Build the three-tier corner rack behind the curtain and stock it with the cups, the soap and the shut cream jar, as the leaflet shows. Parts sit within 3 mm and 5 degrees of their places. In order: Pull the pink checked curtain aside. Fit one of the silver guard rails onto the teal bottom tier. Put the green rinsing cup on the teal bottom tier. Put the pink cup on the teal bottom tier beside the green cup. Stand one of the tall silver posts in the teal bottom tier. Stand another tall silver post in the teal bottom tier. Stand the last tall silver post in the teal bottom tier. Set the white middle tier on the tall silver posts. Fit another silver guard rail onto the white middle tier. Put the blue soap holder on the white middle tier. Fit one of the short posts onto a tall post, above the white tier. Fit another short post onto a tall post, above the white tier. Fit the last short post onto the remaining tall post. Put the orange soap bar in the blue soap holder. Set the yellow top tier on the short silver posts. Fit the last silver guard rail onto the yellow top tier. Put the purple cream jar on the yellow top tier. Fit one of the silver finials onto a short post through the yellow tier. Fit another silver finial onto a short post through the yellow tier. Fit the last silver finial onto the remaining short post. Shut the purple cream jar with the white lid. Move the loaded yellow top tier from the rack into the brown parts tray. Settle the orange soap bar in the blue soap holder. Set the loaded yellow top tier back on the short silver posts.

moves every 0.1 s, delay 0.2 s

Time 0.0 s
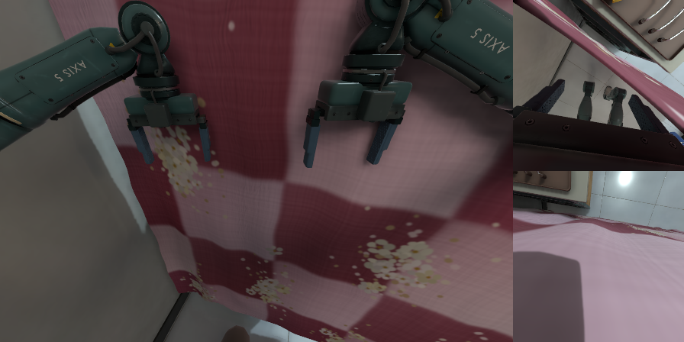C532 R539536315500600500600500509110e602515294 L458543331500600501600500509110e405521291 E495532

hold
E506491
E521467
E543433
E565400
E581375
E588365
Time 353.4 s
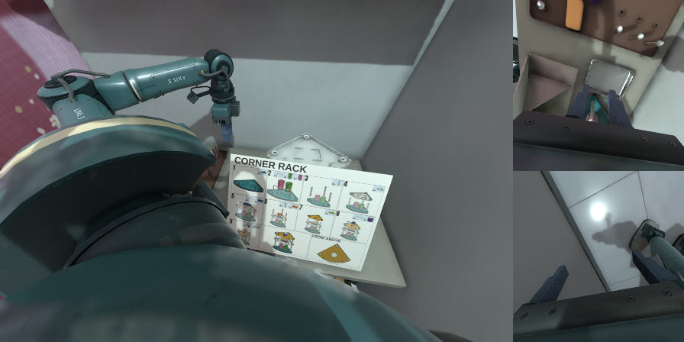C545 R559734156503600498406503534110e545605154 L474584372499600500510500600031e414535332 E552546

L450509495e477501466
L450509497e481501468
L450510496e483501469
Re502500503 L449510495e485501468
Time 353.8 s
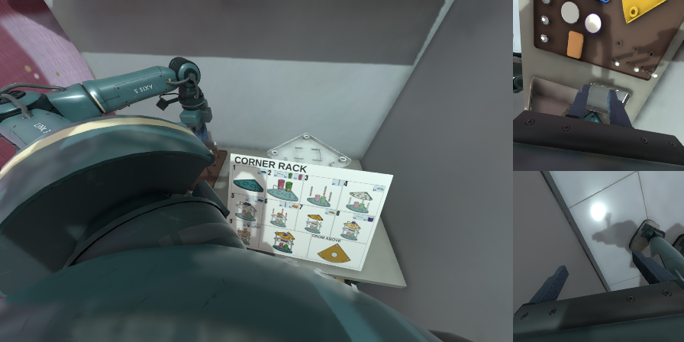C545 R559734156503600498406503535110e545605154 L453588370499600500510500600031e403536318 E552546

L448510495e488501470
L449509496e490501473
L450512494e492502474
L451515492e493502476
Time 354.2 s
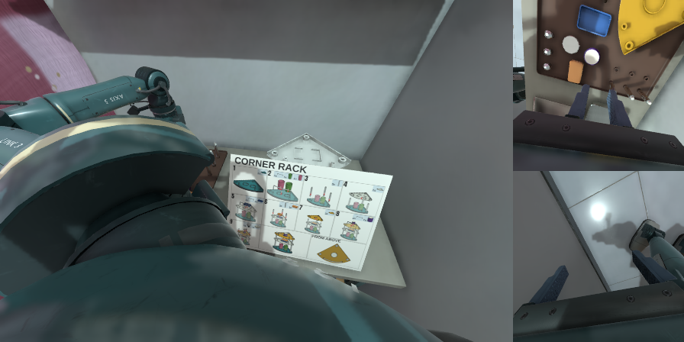C545 R559734156503600498406503535110e546605154 L431592369499600500510500600031e396537304 E552546

L453517490e494503477
L454517489e496503479
L455518487e496504480
L454519486e497505481
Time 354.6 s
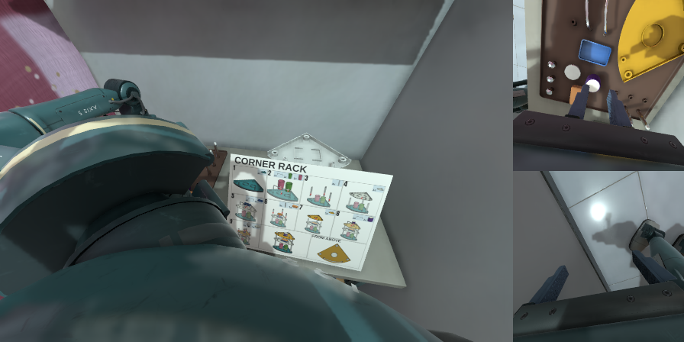C545 R559734156503600498406503535110e545605154 L411598365499600500510501600031e393538294 E552546

Re501500501 L454519486500501500500e498506484
L454518487e499506488
L455517488e500506492
L456517488e500507494
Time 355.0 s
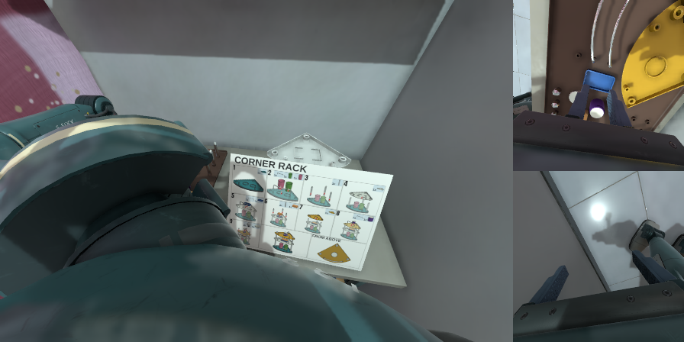C545 R559734156503600498406503535110e545605154 L391606359500600500511500599031e392540287 E552546

L460520490e501509499
L466523493e502512503
L477525497
L487524499500500501500
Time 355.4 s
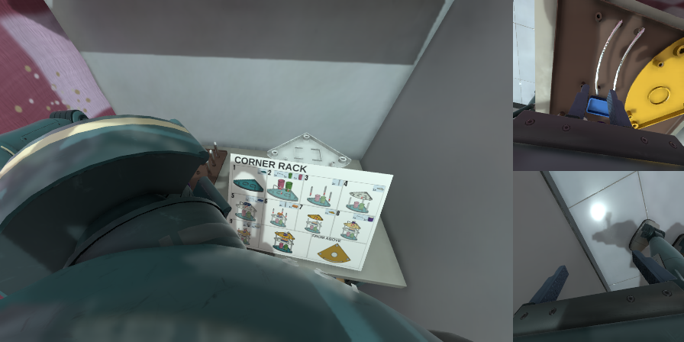C545 R559734156503600498406503535110e545605154 L373614355500600499511501599031e392543285 E552546

L495515500
hold
hold
hold
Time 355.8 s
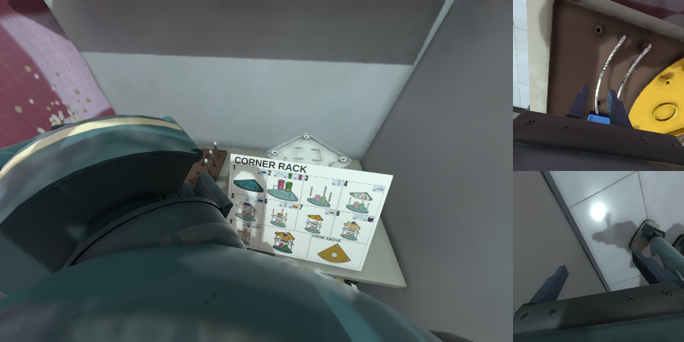C545 R559734156503600498406503535110e545605154 L368623354499600499511501599031e393548287 E552546

hold
L499506500
L498511499
L498513500
L499512500
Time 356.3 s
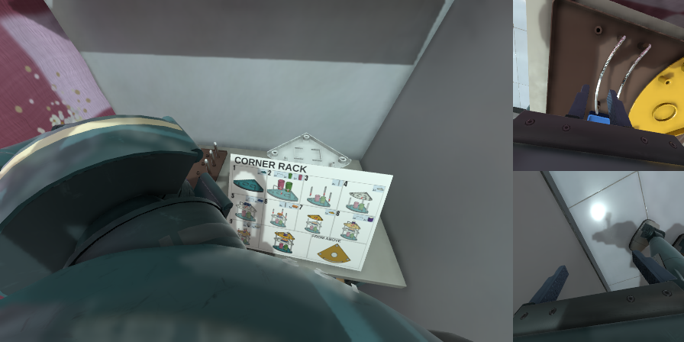C545 R559734156503600498406503535110e545605154 L368623354499600500511501599031e393548287 E552546

L500512500
L499513499
L499513500
L499512499
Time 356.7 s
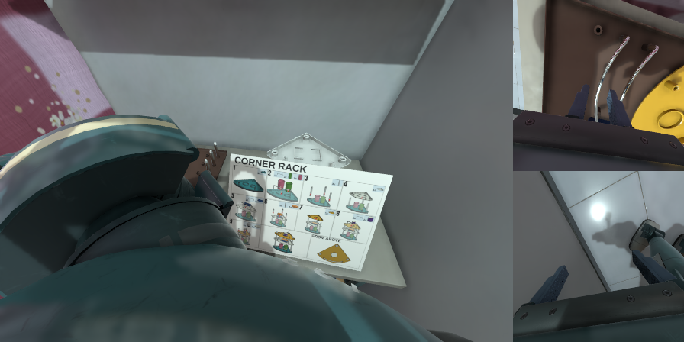C545 R559734156503600498406503535110e545605154 L368629354499600499511501599031e394550289 E552546

L499507500
hold
hold
hold
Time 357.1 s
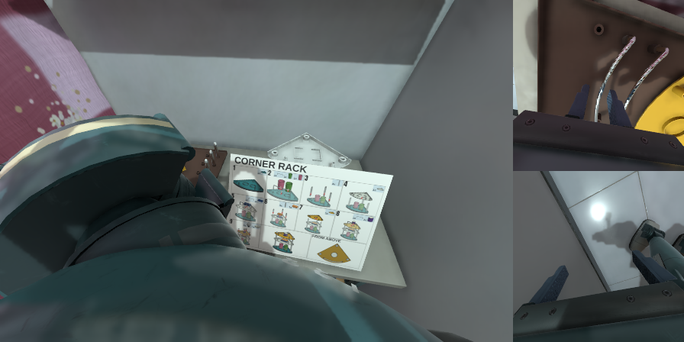C545 R559734156503600498406503535110e545605154 L367633354499600500511501599031e394553290 E552546

L500500500500500500468
hold
hold
hold
hold
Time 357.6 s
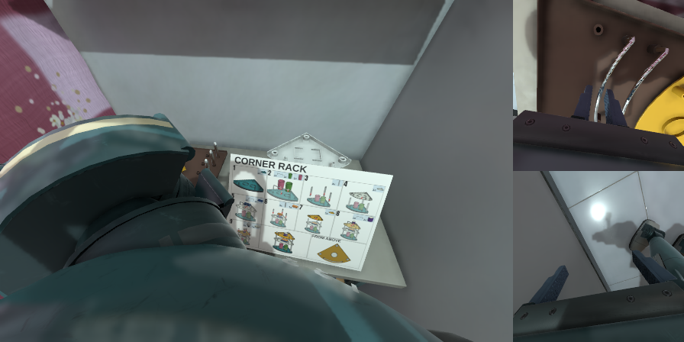C545 R559734156503600498406503535110e545605154 L367633354499600500511501599017e394553290 E552546

hold
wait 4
L499495499
L499490499e499498496
L499487499
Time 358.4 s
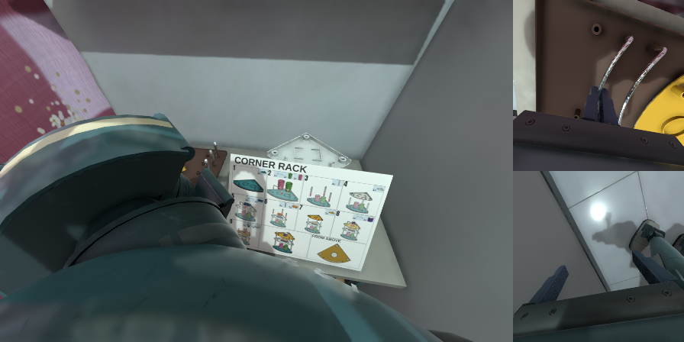C545 R559734156503600498406503535110e545605154 L367633354499600500511500599004e394553290 E552546

L499488500
L499488500
L499488500
L500488500
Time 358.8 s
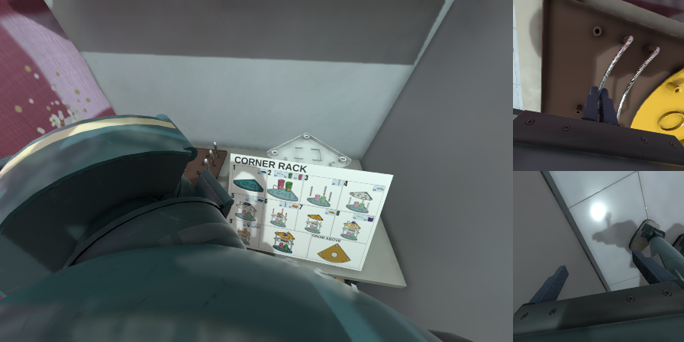C545 R559734156503600498406503535110e545605154 L367629354499600500511500599004e394551289 E552546

L501489500
L501493500
hold
L500500500
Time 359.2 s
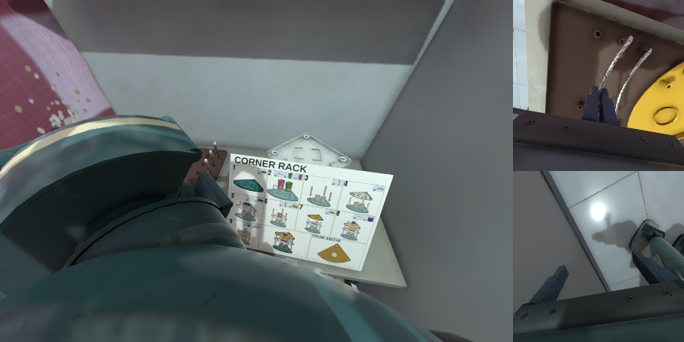C545 R559734156503600498406503535110e545605154 L367624354499600500511501599004e393548288 E552546

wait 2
L508494503
L517488506
L527480508501501500500
L534474509e498490495
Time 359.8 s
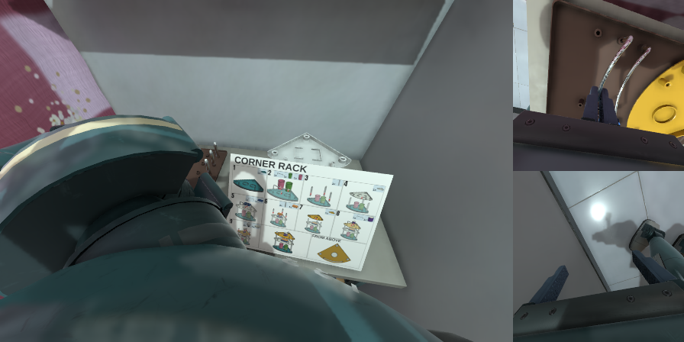C545 R559734156503600498406503535110e545605154 L368622354499600500511500599004e393547287 E552546

L537472509e499490497
L537473509e499490501
L539475510e500490504
L540477511e500491508
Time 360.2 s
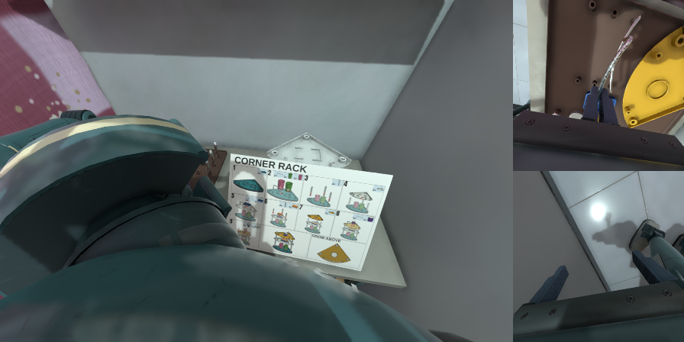C545 R559734156503600498406503534110e546605154 L381613358499600501512500599004e392543285 E552546

L542481512500501500500e501493512
L544485512e502496515
L544487512e503497517
Re498500498 L544487512e504497519
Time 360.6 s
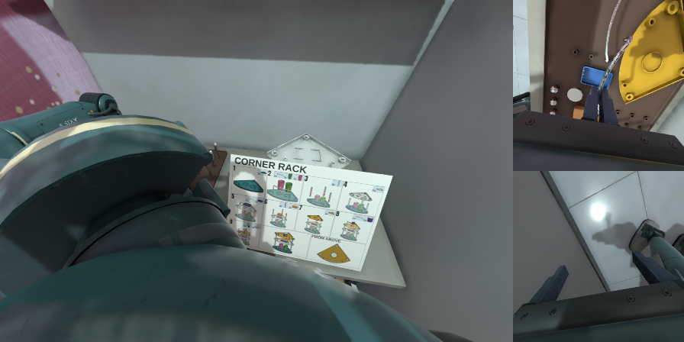C545 R559735156503600498406503535110e546605155 L398603362499600501512500599004e392539288 E552546

L542486510e504497519
L541486508500501499500e505498519
L542486508e506498521
L543487509e508498525
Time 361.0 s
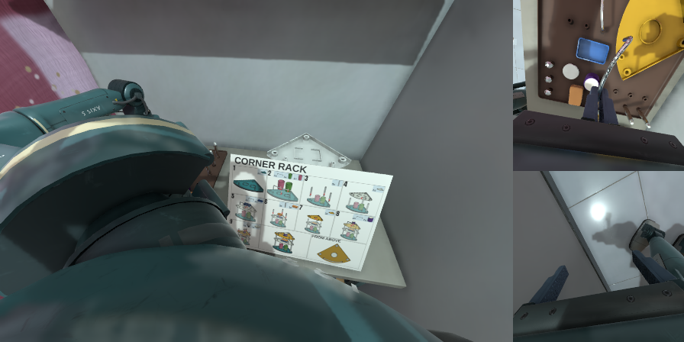C545 R559734156503600498406503535110e545605154 L417597367499600501512500599004e394538296 E552546

L543486509e509499527
L542486509e511499528
L541485509e513499528
L542486508500501500500e514498529
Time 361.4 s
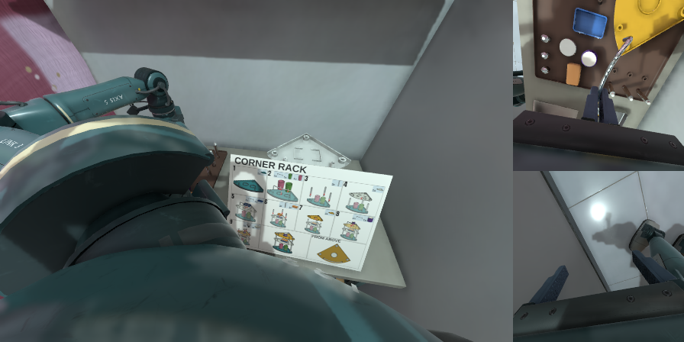C545 R559734156503600498406503535110e546605155 L435592371499600501513499599004e397537306 E552546

L544488506e516498529
L546491504e518499529
L547492499
L546494494
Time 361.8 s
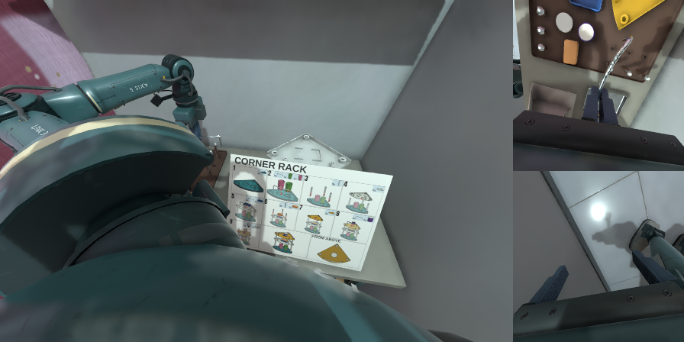C545 R559734156503600498406503535110e546605154 L453586374499600501514500599004e403536318 E552546

L545495492
L544496493500499499500
L545494493
L546493492
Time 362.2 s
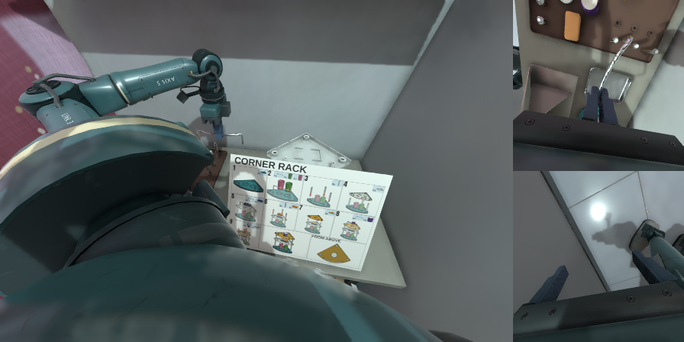C545 R559734156503600498406503535110e546605154 L472583372499600501514499599004e411535329 E552546

L546493492500500500500
L546494493
L545495493
L545495491
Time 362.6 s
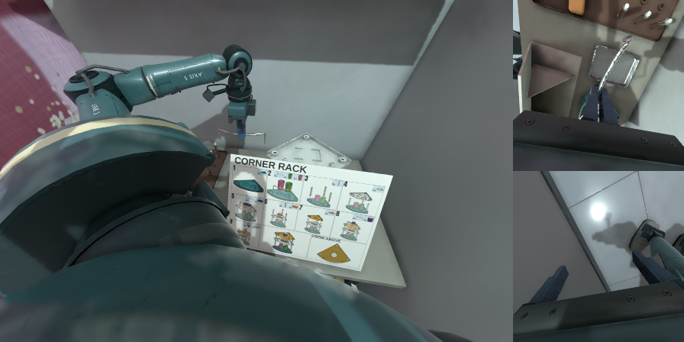C545 R559734156503600498406503535110e546605154 L492580369499600501513499599004e423535340 E552546

L544497489500499500500
L543499488
L542501486e536495513
L543502485
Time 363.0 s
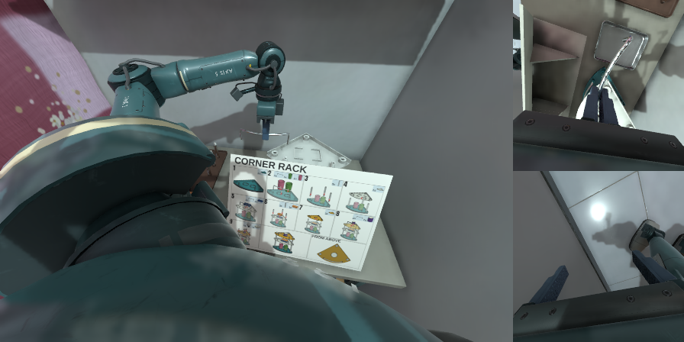C545 R559734156503600498406503535110e546605154 L511578365499600500512500599004e438534349 E552546

L544502486
L545505487
L543508489
L538512490
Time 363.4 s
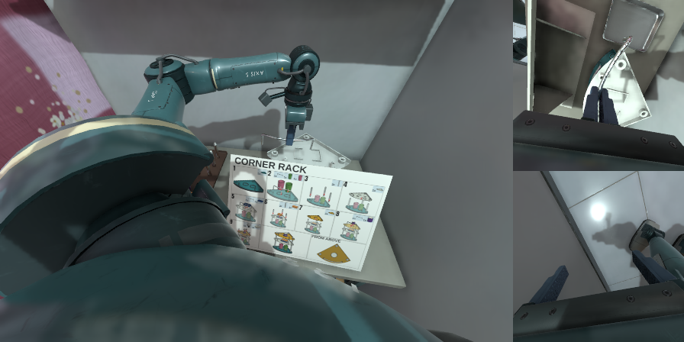C545 R559735156503600498406503534110e546605155 L529580359499600500512500599004e455533354 E552546

L527516493
L516517496
L507511499
L502504500
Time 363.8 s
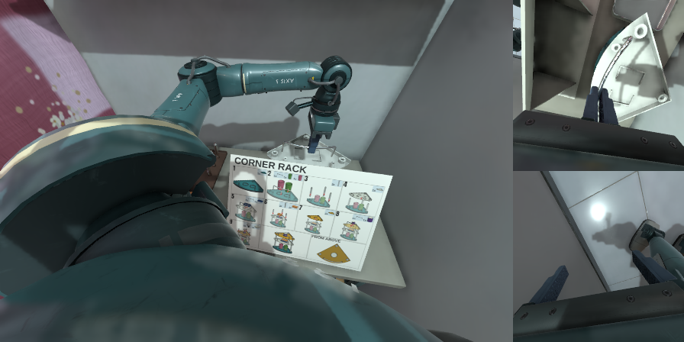C545 R559735156503600498406503535110e546605155 L545584355498600500512500599004e470535355 E552546

L500500500
hold
hold
hold
hold
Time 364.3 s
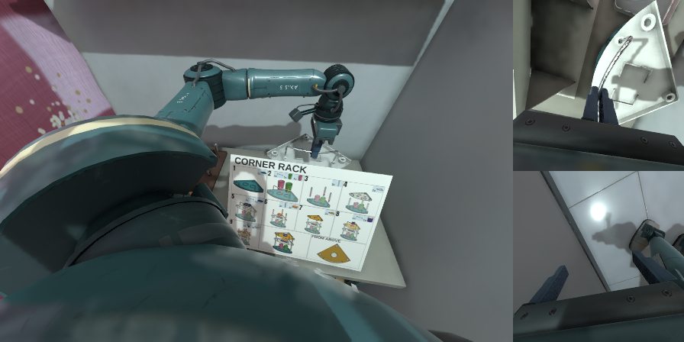C545 R559735156503600498406503535110e546605155 L547587354499600500512500599004e472536355 E552546

L500501499
L501503499
L501505499
L501504499
L501502499
hold
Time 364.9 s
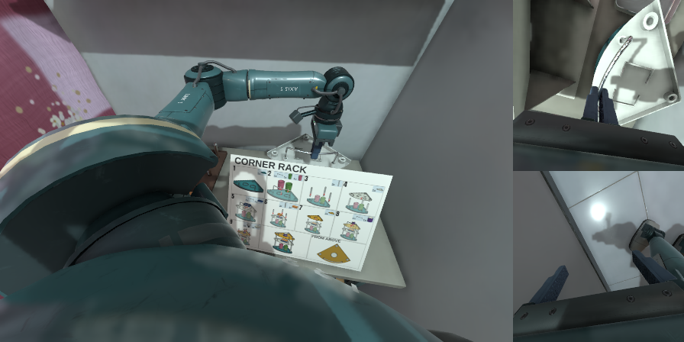C545 R559735156503600498406503535110e546605155 L547589354499600500512500599004e472536355 E552546

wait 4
L500501499
L500502499
L499502500
L500502500
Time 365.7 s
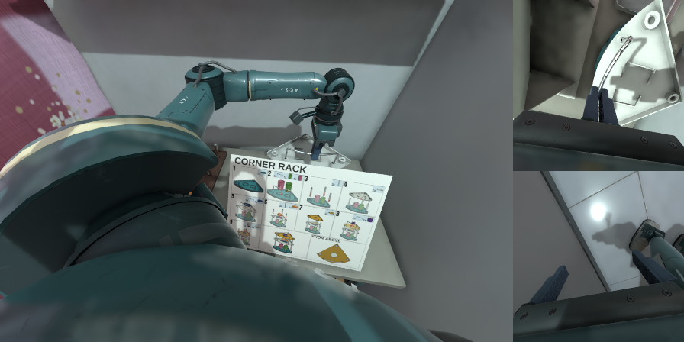C545 R559735156503600498406503535110e546605155 L547589354499600500512500599004e472536355 E552546

L500503500
L500503500
L500503500
L500503500
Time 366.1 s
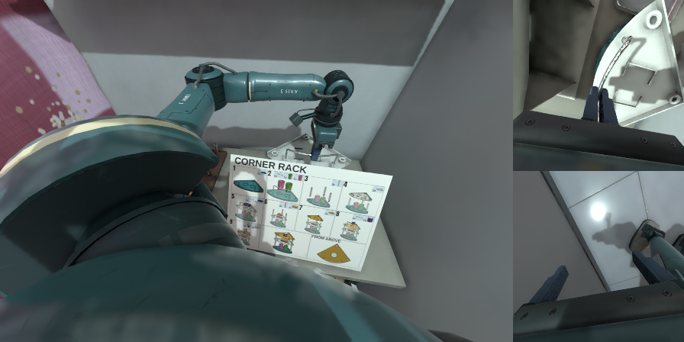C545 R559735156503600498406503535110e546605155 L547590354499600501512500599004e472537355 E552546

L500503500
L500503500
L500503500
L500503500
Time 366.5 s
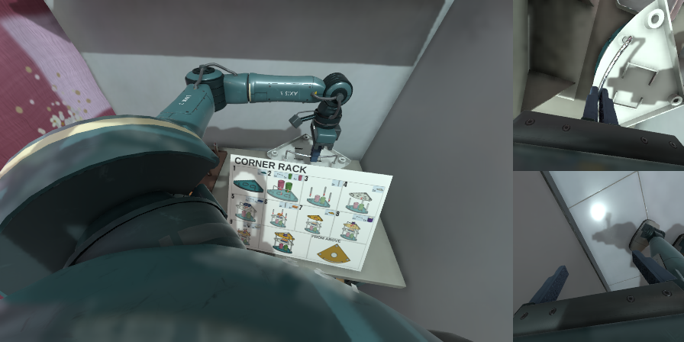C545 R559735156503600498406503535110e546605155 L547591354499600501512500599004e472537355 E552546

L500503500
L501502500
L501502500
L500503500
